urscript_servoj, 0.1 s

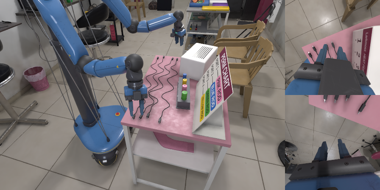R joints 10 17 95 -16 -103 42, 543 -361 930, 9 -28 -95, 85 53 -8, 36. L joints 20 27 78 -15 -96 38, 579 455 928, 6 29 -95, 87 -48 -9, 36. Torso joints 731. Base. Camera 784 -852 1478, -30 71 -64, 94 35 -5
servoj([0.1826, 0.2992, 1.6522, -0.2744, -1.7991, 0.7365]) # right
rq_move(157) # right
servoj([0.3446, 0.4789, 1.3678, -0.2578, -1.6789, 0.6606]) # left
rq_move(157) # left
set_torso([0.731])
set_base([0.000, 0.000, 0.0000])

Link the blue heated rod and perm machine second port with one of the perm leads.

servoj([0.1010, 0.3358, 1.5663, -0.3242, -1.7748, 0.9308]) # right
rq_move(176) # right
servoj([0.3231, 0.4641, 1.3328, -0.2955, -1.6339, 0.8145]) # left
rq_move(176) # left
set_base([0.000, 0.000, -0.0004])
